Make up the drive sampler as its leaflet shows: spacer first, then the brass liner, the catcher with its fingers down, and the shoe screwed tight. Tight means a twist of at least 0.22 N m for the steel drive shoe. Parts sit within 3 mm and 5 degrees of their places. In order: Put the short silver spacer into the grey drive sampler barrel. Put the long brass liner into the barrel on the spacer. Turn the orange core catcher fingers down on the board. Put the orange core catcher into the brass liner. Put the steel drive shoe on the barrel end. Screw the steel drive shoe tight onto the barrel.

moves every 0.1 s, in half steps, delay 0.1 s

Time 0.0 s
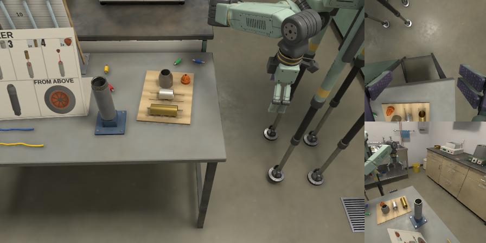C554 R574673402500600500488500401120e537651475

hold
B500501500
B500503499
B500506498
B500509497
B500512496
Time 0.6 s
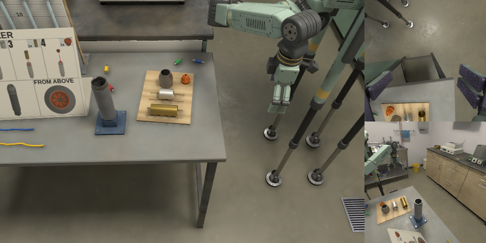C554 R573673401500600500488500401120e537651474

B500516495
B500519494
B500522493
B500524492
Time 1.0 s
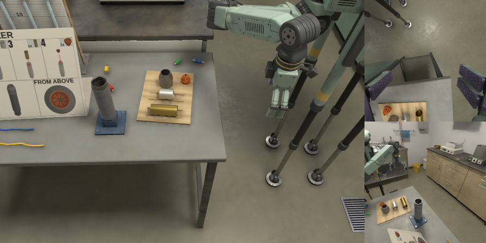C554 R571673396500600500486500401120e536651470

B500526492
B500529491
B500532490
B500535489
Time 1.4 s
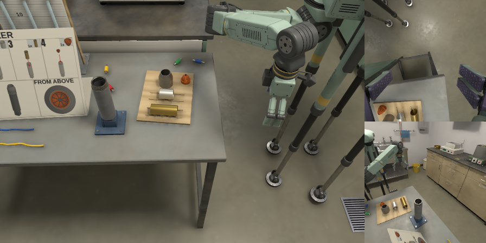C554 R568673388500600500484500401120e534651463

B500537488
B500538488
B501539487
B501541487
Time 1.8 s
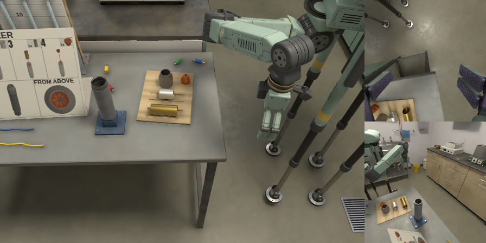C554 R562673377500600500481500402120e532651453

B500543486
B500544486
B500546485
B501547485
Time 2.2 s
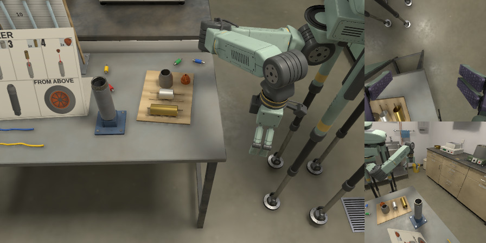C554 R556673364500600500477500403120e528651441

B501546485
B500547485
B500547485
B500548485
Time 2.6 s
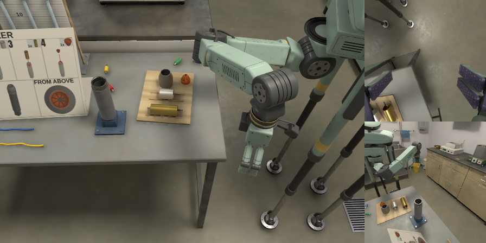C554 R547673351500600500473500404120e523651428

B501547485
B501547485
B500546485
B500545486
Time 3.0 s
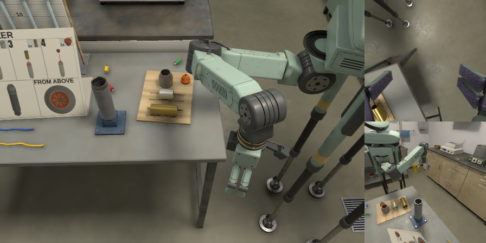C554 R539673337500600500468500405120e518651416

B500545486
B501543486
B500542486
B500540487
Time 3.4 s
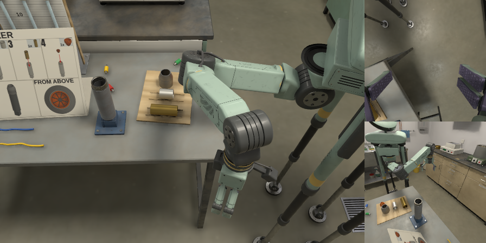C554 R530673324500600500465500407120e512651404

B500539488
B501537488
B500534489
B500532490
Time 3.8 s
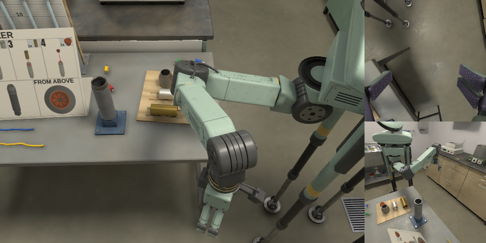C554 R522673314500600500461500408120e507651394

B500529491
B500526492
B500524492
B500521493
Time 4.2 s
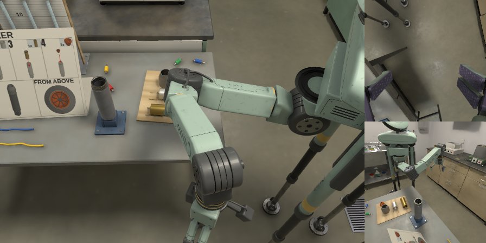C554 R515673306500600500459500409120e503651386

B500518494
B500515495
B500513496
B500510497
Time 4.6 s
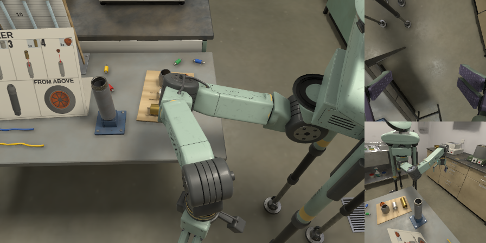C554 R511673301500600500457500410120e500651382

B500507498
hold
hold
hold
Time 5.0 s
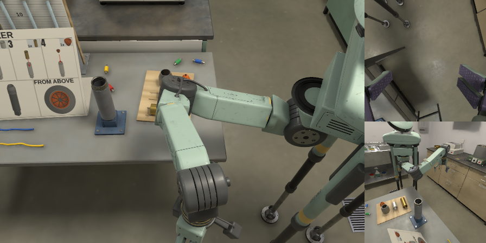C554 R510673299500600500456500410120e499651380

R494490515500510500460e507478523
R487480532500522500460e516452547
R482470550500532500460e527434569
R479466559500538500460e538424580
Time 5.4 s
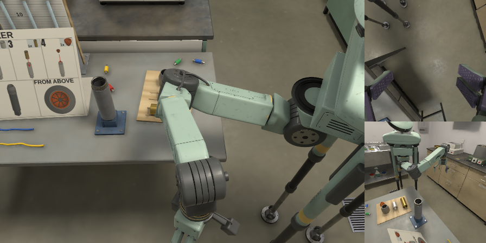C554 R508671302500600500450500413115e501646385

R477468563500540500460e543432579
R479474565500540500460e538456570
R479480565499540498460
R477486569500542500466
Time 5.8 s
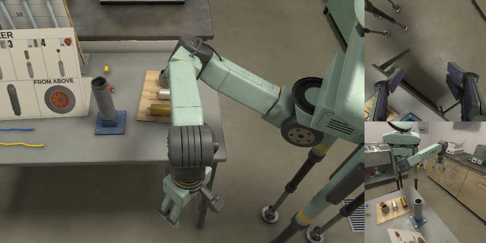C554 R504665315500600500428500431081e509633400

R481492571500542500500
R485498570502540499500
R487504571502540499500
R484510571500540500500
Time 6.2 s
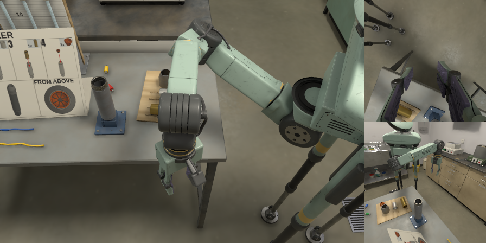C554 R500663330500600500411500455047e515632414

R485514573500542500500
R487516571502542499500
R490518571502540499500
R490520571500540500500
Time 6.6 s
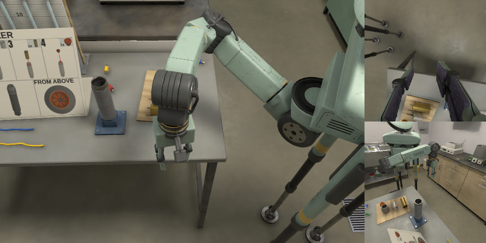C554 R498666345500600499401500484047e524634426

R491522570500540500500
R490522569502540499500
R490520569503540500500
R491520570501542502500
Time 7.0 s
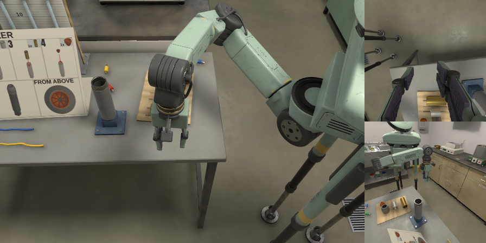C554 R496670359500600499401501513047e533636438

R492522572500542500500
R494522570500540500500
R493524569500540500500
R490524571500542500500
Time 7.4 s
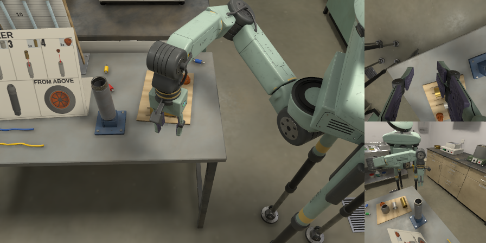C554 R494675374500600499409500542047e544638446

R488522573502542499500
R490520571503540500500
R490520571501540502500
R490518571500540500500
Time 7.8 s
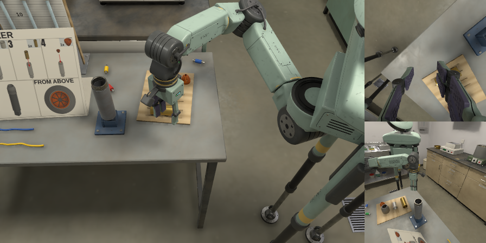C554 R492680389500600500426500567047e553640452

R488518573500540500500
R490518571500540500500
R491518573501542502500
R490518571503542500500
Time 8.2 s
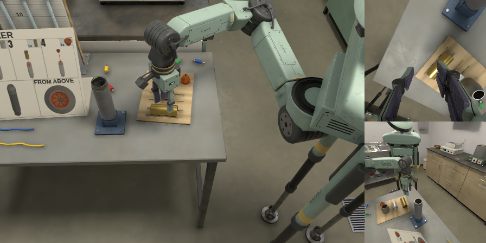C554 R490684404500600499448501586047e562642456

R490520571502540499500
R490522571500540500500
R491520570501540502500
R490516569501540502500
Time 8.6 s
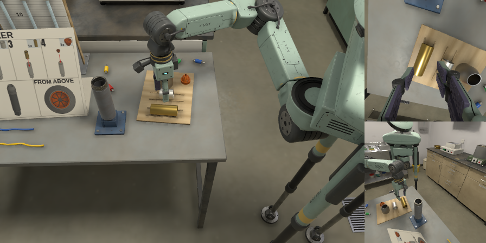C554 R488688419500600499476501597047e568643458

R492514562500536500500e514510507
R494514555500532500500e509510505
R495510538501522502500
R495504522501512502500
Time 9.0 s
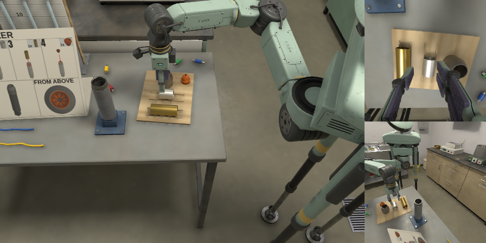C554 R486691433500600499503501600047e572645459

R498500510500506500500
hold
hold
R499500498
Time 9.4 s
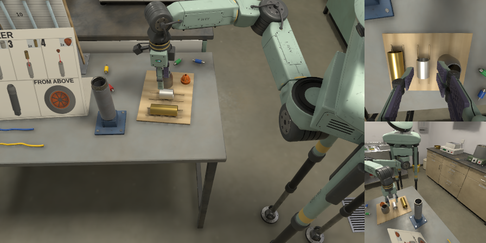C554 R486692436500600499509501600047e572645459

hold
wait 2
R499500498
hold
hold
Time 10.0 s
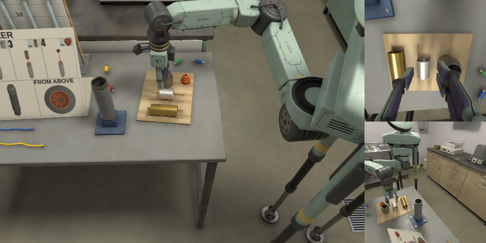C554 R486692436500600499509501600047e572645459

hold
R506528498
R509556495
R506566495502500499500
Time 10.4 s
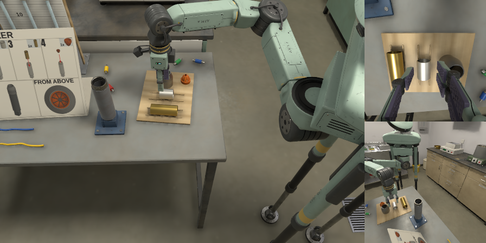C554 R486695435500600499509501600047e572646459

R502558496
R500542497
R500528500
R498514501
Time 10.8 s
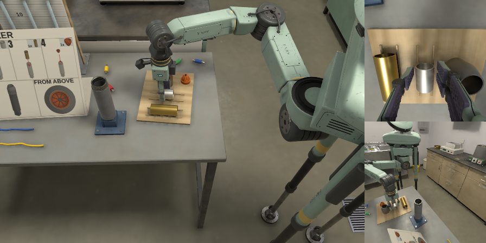C554 R487706434501600500509500600047e573651461

hold
R500500500
R500500500500500500480
hold
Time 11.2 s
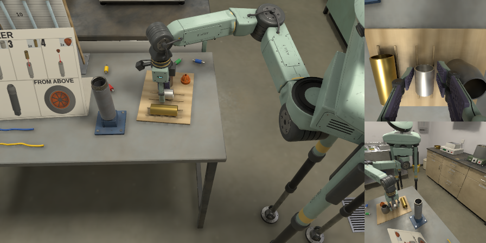C554 R487707435500600500509500600047e573652461

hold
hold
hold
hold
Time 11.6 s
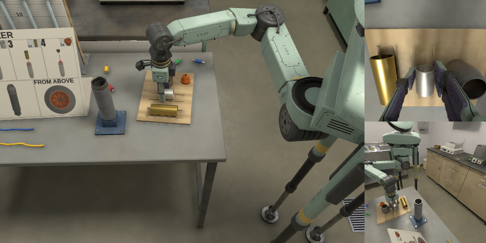C554 R487707435501600500509500600037e573652461

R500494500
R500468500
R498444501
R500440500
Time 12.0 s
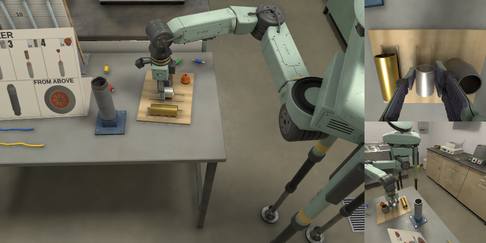C554 R486703435500600500509500600036e573650461

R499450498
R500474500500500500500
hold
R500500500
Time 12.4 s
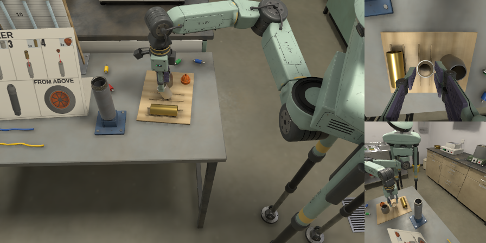C554 R486695435500600500509500600035e572646459

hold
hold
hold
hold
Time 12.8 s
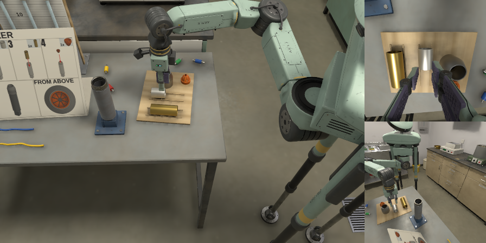C554 R486695435500600500509500600027e572646459

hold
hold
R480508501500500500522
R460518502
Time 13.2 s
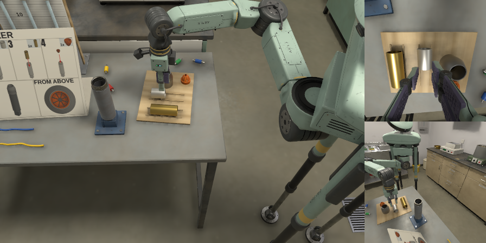C554 R486695435500600500509500600027e572646459

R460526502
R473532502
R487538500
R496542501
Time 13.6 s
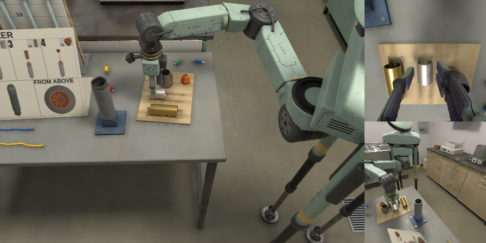C554 R479701435500600500509500600049e566648458

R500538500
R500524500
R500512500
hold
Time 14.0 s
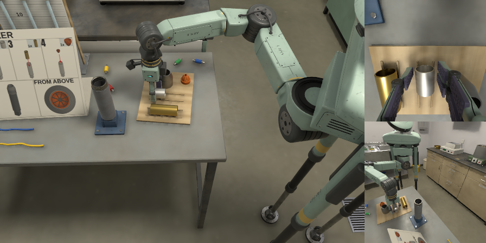C554 R479707435500600500509500600049e565651459

hold
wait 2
R500500500500500500478
hold
hold
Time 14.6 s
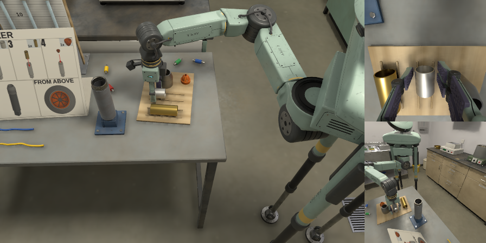C554 R479708435500600500509500600047e565652459

hold
hold
hold
R500494500
